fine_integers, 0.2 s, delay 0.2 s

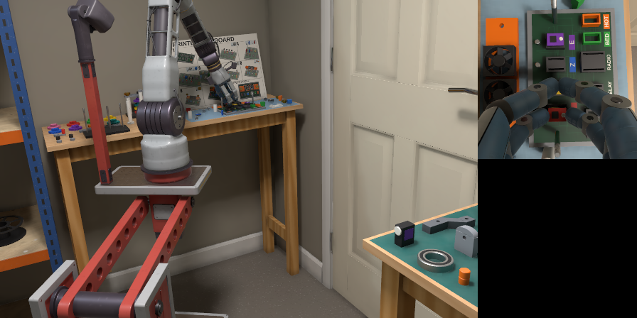R 813 -138 893, 22 -32 -92, -83 -56 0, 0, tips 18 -5 146, 18 8 146, -18 16 146, -18 -17 146. Base. Camera -1076 -506 1272, 93 17 -32, 16 -98 -6
81278,-13765,89310,25704,-13553,5191,0,1842,-491,14604,1842,800,14630,-1842,1590,14640,-1842,-1702,14636,0,0,0

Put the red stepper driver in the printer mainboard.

81284,-13768,88859,25708,-13544,5195,0,1842,-237,14463,1842,410,14455,-1842,1127,14477,-1842,-1238,14478,-2,-2,-3
